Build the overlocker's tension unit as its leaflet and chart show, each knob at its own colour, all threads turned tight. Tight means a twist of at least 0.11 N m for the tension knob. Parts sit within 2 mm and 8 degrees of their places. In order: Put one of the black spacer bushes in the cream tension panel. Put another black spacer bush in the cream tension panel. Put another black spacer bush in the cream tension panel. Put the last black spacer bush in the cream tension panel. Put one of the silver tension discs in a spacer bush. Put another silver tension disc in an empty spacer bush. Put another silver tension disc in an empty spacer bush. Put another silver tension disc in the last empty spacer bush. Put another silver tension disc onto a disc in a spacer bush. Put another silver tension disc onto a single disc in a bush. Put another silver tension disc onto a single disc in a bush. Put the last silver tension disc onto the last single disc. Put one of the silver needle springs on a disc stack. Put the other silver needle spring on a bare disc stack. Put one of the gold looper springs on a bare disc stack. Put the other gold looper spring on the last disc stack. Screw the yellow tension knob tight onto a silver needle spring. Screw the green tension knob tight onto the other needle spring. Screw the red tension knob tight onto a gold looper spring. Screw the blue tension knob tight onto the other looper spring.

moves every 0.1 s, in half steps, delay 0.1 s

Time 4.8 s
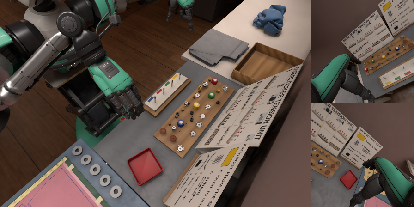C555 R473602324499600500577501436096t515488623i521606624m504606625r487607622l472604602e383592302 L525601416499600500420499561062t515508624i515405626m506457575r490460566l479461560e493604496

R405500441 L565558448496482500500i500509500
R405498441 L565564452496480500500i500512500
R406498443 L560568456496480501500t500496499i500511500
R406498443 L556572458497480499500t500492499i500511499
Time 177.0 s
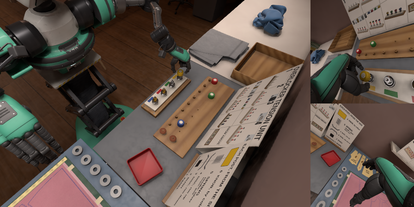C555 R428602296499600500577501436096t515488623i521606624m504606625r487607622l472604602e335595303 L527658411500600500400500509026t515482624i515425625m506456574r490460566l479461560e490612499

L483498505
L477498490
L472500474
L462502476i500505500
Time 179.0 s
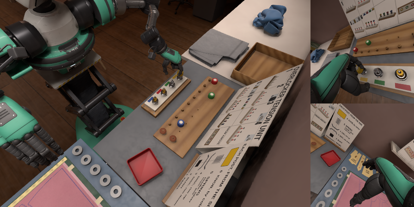C555 R428602295499600501577501436096t515488623i521606624m504606625r487607622l472604602e335595303 L516658409500600499401501511027t515482624i519424626m506456574r490460566l479461560e489613499

L514502555i497507499
L537500537i498500500
L551500514i498497500
L549504478i499496501
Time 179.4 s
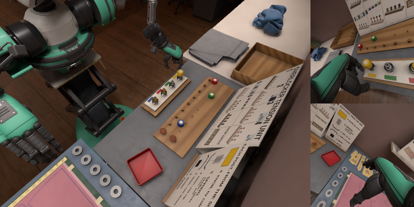C555 R428602296499600500577501436096t515488623i521606624m504606625r487607622l472604602e335595303 L522659418500600500400500509024t515482624i515429625m506456574r490460566l479461560e486603505

L538506455i500496501
L520504464
Li500499500
hold
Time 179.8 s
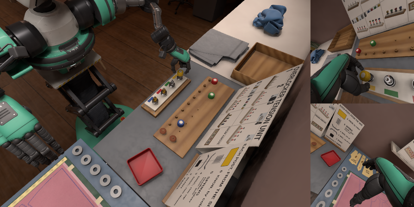C555 R428602296499600501577501436096t515488623i521606624m504606625r487607622l472604602e335595303 L527660411500600501400500509026t515482624i515425626m506456574r490460566l479461560e489614499

L498500501t500497500i500503500
Lt500495500i500505500
Li500505500
Lt500496500i500506500
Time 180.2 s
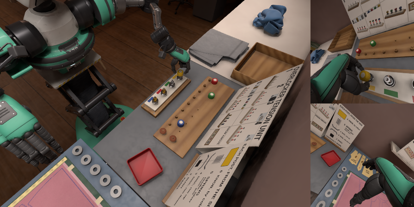C555 R428602296499600500577501436096t515488623i521606624m504606625r487607622l472604602e335595303 L527660411500600500400500509020t515477624i515429626m506456574r490460566l479461560e489614499

Lt500496500i500505500
Li500506500
Lt500501500i500502499
Lt501489497i502514496m500500499r500500499l500500499
Lt502476493i504526491m500500497r500500497l501500497
Lt503467488i505533486
Lm500500497r500500497l501499497
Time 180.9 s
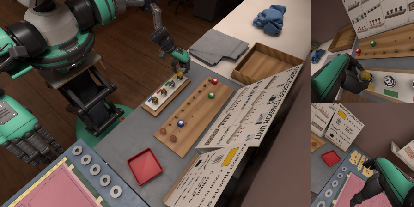C555 R428602296499600500577501436096t515488623i521606624m504606625r487607622l472604602e335595303 L527660411500600500400500509014t516474624i516434625m506456572r490460564l479461558e489614499

L497498499500504500500i505533486m500500497r500500497l501499497
L497498499500520500500m500500497r500500497
L499498498500536500500m500500497r500500497l500500498
L498498501500544500500
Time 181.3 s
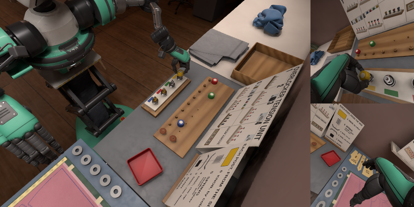C555 R428602296499600501577501436096t515488623i521606624m504606625r487607622l472604602e335595303 L527660411500600501403500522014t517474624i515434625m506456568r490460560l479460554e488610502

L498498501498546501500t501468487m500500497r500499497l500500498
L499498498498546501500
L499498498500546500500i506534485m500500497l500499498
L499498498500546500500t499469488m500499498r499499498
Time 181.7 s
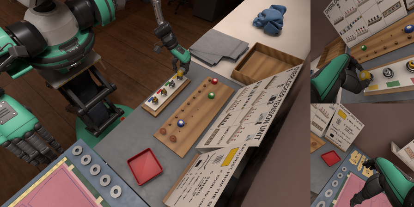C555 R428602296499600500577501436096t515488623i521606624m504606625r487607622l472604602e335595303 L527660411500600501413500550013t518473624i515433625m506456565r490459558l479460553e485599507

L497498499498546501500
L497498499498546501500
L501498502500546500500i505533485m500500499r500498499l500499499
L501498502500548500500
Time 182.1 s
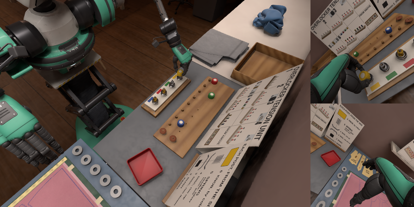C555 R428602296499600501577501436096t515488623i521606624m504606625r487607622l472604602e335595303 L527660411500600500438500578013t520473624i516434625m506455563r490458556l478459551e484593508

L501498502499546498500
L500498500499534498500t494469488
L500498500500522500500
L498498501501518502500
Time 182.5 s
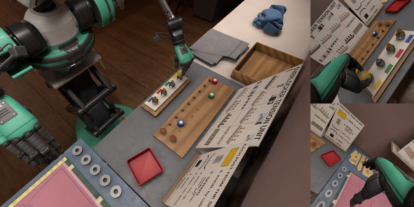C555 R428602296499600500577501436096t515488623i521606624m504606625r487607622l472604602e335595303 L527660411501600500458500591013t522473624i515434625m506455563r490457556l478458551e484593508

L498498501500516500500t491469488i506534485
L498498501500516500500
L498498501500518500500
L500498500500518500500
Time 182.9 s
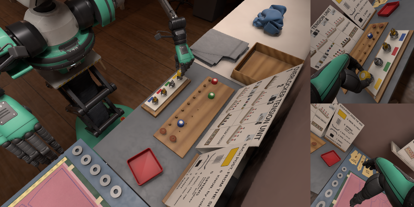C555 R428602296499600500577501436096t515488623i521606624m504606625r487607622l472604602e335595303 L527660411500600500468500595013t522472624i515434626m506455563r490457556l478458551e484594508

L500498500500516500500t490470487i506534484
L498498501500516500500
L500500500500498500500
Lt489470487
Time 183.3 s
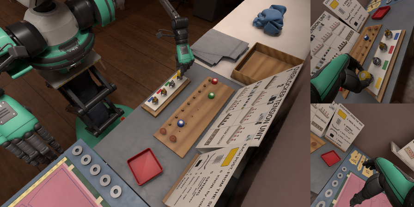C555 R428602296499600501577501436096t515488623i521606624m504606625r487607622l472604602e335595303 L527660411500600500475500597013t521473624i515434625m506455563r490457556l478458551e484595508

hold
hold
hold
Lt493478493i504525491
Lt497493498i501508498
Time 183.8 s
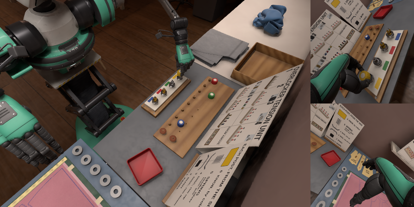C555 R428602296499600500577501436096t515488623i521606624m504606625r487607622l472604602e335595303 L527660411500600500473500596013t519473624i515434625m506455563r490457556l478458551e484595508

Lt500501500i500499500
Lt500501500i500499500
L500496500t499502500i500499500
L500490500500500500500t499502500i500498500
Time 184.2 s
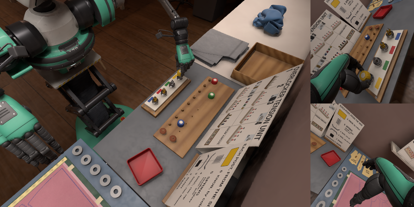C555 R428602296499600500577501436096t515488623i521606624m504606625r487607622l472604602e335595303 L528659411500600500474500597017t520476624i515431626m506455563r490457556l478458551e484595508

L503476497500496500500t499506500i501494500m500501502r500501502l500501501
L510466494500492500500t497506500i500493500m500501506r500502504l500501504
L533466480500484500500i500495500r500503505l501502506
L556474467500474500500t497502500m500500506r500501506l500500504
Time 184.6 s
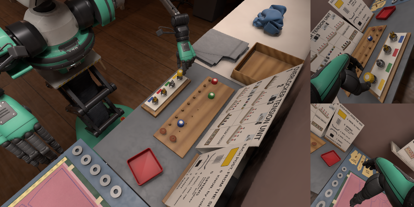C555 R428602296499600500577501436096t515488623i521606624m504606625r487607622l472604602e335595303 L531653409501600500468500595026t517481624i515425626m506456567r490459559l478460554e485598507

L569490457500470500500m500500506l500500503
L576504454500468500500r500500504l500500502
L578514453500468500500t499500500m500500503r500500502
L576520454500468500500r500500502l501500501
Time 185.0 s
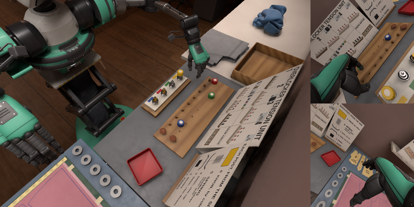C555 R428602296499600500577501436096t515488623i521606624m504606625r487607622l472604602e335595303 L547654400499600500447500585027t516482624i515424626m506457573r490460565l478460558e492616493

L574522453499468498500l501500501
L572524454501468497500
L564522461501472497500l500501501
L550518469499478498500
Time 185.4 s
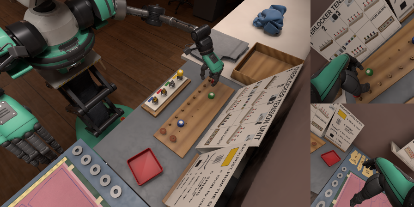C555 R428602296499600500577501436096t515488623i521606624m504606625r487607622l472604602e335595303 L562658390499600500430499571027t515482624i515424626m506457574r490459566l479460559e497624476

L533512480499484498500
L520506490
L509502496501496497500
hold
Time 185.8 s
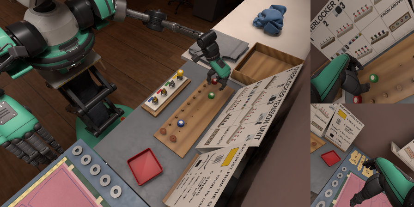C555 R428602296499600500577501436096t515488623i521606624m504606625r487607622l472604602e335595303 L567660387499600500424499565027t515482624i515424626m506457574r490459566l478461559e498625470

hold
hold
L499528498
L498554494
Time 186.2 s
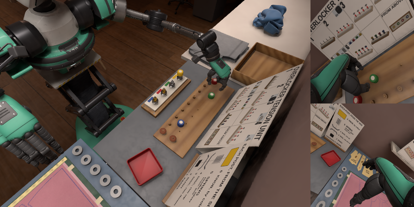C555 R428602296499600500577501436096t515488623i521606624m504606625r487607622l472604602e335595303 L567662387500600500424500565027t515482624i515424626m506457574r490459566l478461559e498626470

L496566495
L497560497499500498500e493514503
L497542499
L500522500
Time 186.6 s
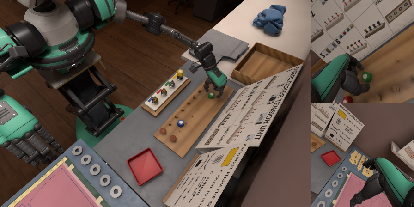C555 R428602296499600501577501436096t515488623i521606624m504606625r487607622l472604602e335595303 L566675386500600500424500565027t515482624i515424626m506457574r490459566l478461559e496629470

L500508500
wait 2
Lt500498500i500504499
Lt500495500i500506499
Li500505500
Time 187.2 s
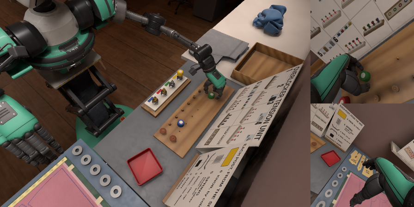C555 R428602296499600500577501436096t515488623i521606624m504606625r487607622l472604602e335595303 L566676386500600500424500565025t515481624i515426625m506457574r490459566l478461559e496629470

Lt500496500i500504500
Lt500496500i500504500
L500500500i500505500
Lt500496500
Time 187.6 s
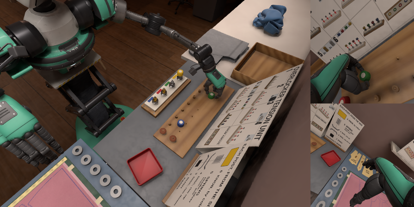C555 R428602296499600500577501436096t515488623i521606624m504606625r487607622l472604602e335595303 L566676386500600500424500565017t515476624i515431625m507457574r490459566l478461559e496629470

Lt500498500i500502500
Lt500492498i501507498m500500498r500500499l501500499
Lt501487497i502512497m500500497r500500497l501500497
Lt501486496i502513496m500500497
Lt501486496i502514496m500500497r500500497l501500497
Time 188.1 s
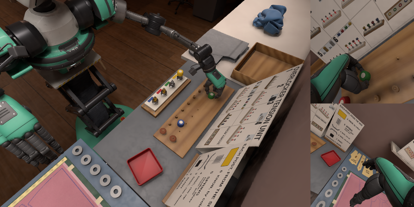C555 R428602296499600500577501436096t515488623i521606624m504606625r487607622l472604602e335595303 L566676386500600500424500565014t515474624i516433625m507456571r490460563l479461557e496629470

Lt501486497m500500497r500500497l501500498
Lm500500497l500500498
Lm500500497r500500497l500500498
L500496500500498500500
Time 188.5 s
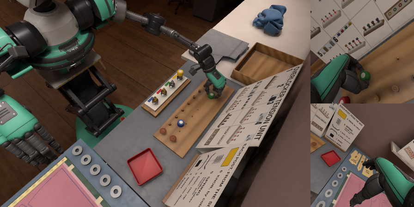C555 R428602296499600500577501436096t515488623i521606624m504606625r487607622l472604602e335595303 L566676386500600500424500565014t515474624i516433625m507456568r490460561l479461555e496629470

L498478501m500500497r500499497l500499498
L492458501500496500500
L471440508500484500500
L445434514500474500500m500499498r499499498l500499499
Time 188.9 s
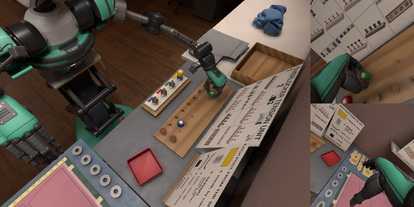C555 R428602296499600501577501436096t515488623i521606624m504606625r487607622l472604602e335595303 L565670386500600500422500563014t515474624i516433625m507456565r490459558l479460552e497628472

L420442521500468500500
L405456526501466502500
L396468527501464502500
L394476526501464502500
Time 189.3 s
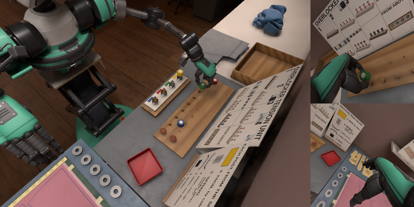C555 R428602296499600501577501436096t515488623i521606624m504606625r487607622l472604602e335595303 L544658392501600500408501539015t515474624i516433625m507455563r490458556l478459551e494626482

L392484526501466502500e493494525
L395490527501466502500
L410496523501470502500
L432500519501478504500
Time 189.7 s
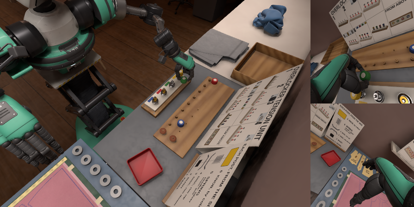C555 R428602296499600501577501436096t515488623i521606624m504606625r487607622l472604602e335595303 L523655397502600499401502516015t515474624i516433625m507455563r490458556l478459551e493626486

L457502511503486503500
L476502505
L490502502501498502500
hold
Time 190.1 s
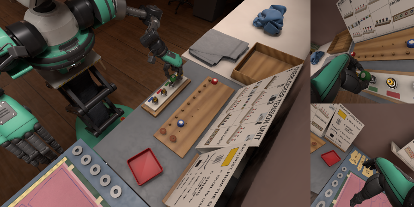C555 R428602296499600501577501436096t515488623i521606624m504606625r487607622l472604602e335595303 L517655399501600500400501510015t515474624i516433625m507455563r490458556l478459551e492627485

hold
hold
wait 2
L500502500
L501504502
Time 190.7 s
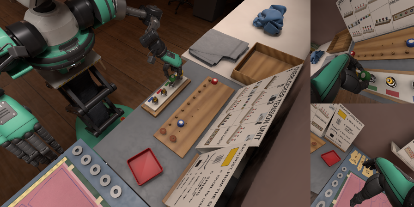C555 R428602296499600500577501436096t515488623i521606624m504606625r487607622l472604602e335595303 L517656399500600500400500509015t515474624i516433625m507455563r490458556l478459551e492627485

L501506502
L500506500
L500508500
L500510500
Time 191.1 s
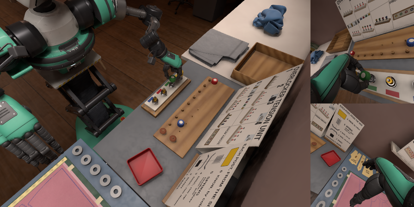C555 R428602296499600500577501436096t515488623i521606624m504606625r487607622l472604602e335595303 L517657399500600500400500509015t515474624i516433625m507455563r490458556l478459551e492627486

L500510500
L500510500
hold
L500500500
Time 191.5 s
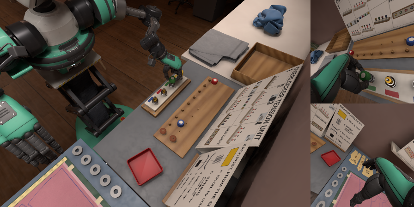C555 R428602296499600500577501436096t515488623i521606624m504606625r487607622l472604602e335595303 L517659399500600500400500509015t515474624i516434625m507455563r490458556l478459551e491628486

hold
L500500500
hold
Lt502485496r500499499l500499499
hold
Lt502487497i501512497r500499500
L500498500t501494499i501505499
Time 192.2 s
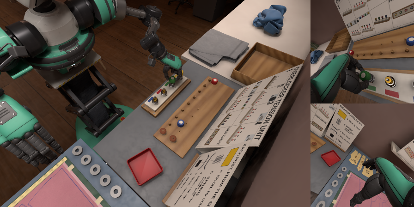C555 R428602296499600500577501436096t515488623i521606624m504606625r487607622l472604602e335595303 L517659399500600500400500509015t516474624i515433625m507455563r490457556l478458550e492628486

L499496498t500501500i501500500r500501500l500501501
L497496497i500499500r500501500
L497494497t500502500i500499500
L492494501t500502500i500498500
